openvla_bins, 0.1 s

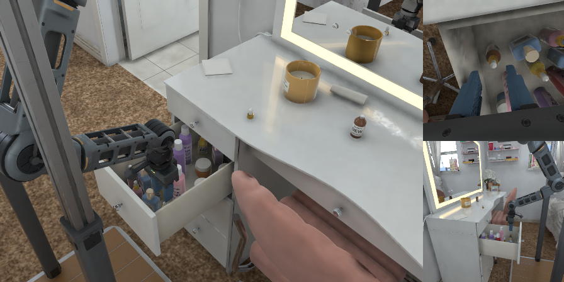R -140 148 1220, -2 72 69, -69 -51 51, 37. Camera 1097, 2 -72 -69

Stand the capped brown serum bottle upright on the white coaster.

128 130 129 128 128 128 99
